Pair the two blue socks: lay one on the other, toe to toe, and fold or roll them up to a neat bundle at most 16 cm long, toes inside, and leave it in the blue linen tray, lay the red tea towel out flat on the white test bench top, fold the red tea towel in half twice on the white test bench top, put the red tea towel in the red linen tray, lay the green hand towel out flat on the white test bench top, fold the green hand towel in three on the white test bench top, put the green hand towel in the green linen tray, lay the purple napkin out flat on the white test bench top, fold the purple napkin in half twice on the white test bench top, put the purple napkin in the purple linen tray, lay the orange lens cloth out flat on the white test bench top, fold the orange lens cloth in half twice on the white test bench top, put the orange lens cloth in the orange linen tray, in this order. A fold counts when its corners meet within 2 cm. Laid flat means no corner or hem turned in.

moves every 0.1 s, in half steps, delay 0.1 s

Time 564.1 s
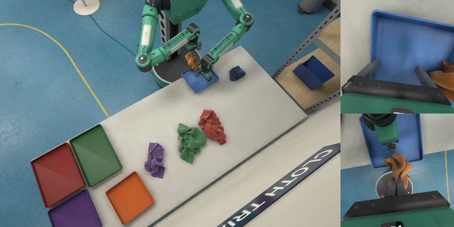C569 R535774469508599488415500447002e454733427 L556802436502600496447504585107e619730504

R504498494 L512528488
R504498496 L510528492
R504498496 L512528490
hold
hold
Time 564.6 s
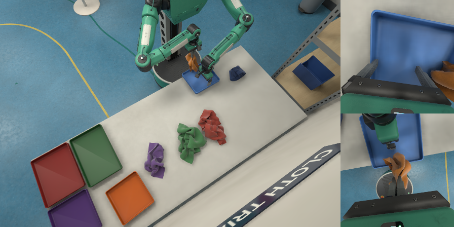C569 R535774468508599488415500447002e453733427 L557802434502600496447504585107e618730503

hold
hold
hold
R502500500
R502500498
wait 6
L510528494
R504498498
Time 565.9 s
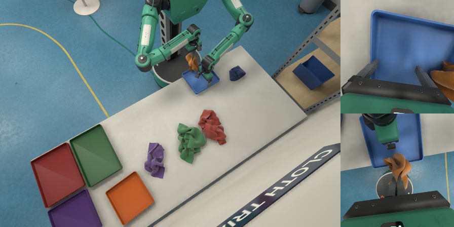C569 R536774468508599488415500447002e453733427 L557802434502600496447504585107e618730503

R504500494 L512528490
R506500494 L514528488
R506498494 L512528490
R504498494 L512528492
R504498492 L514528488
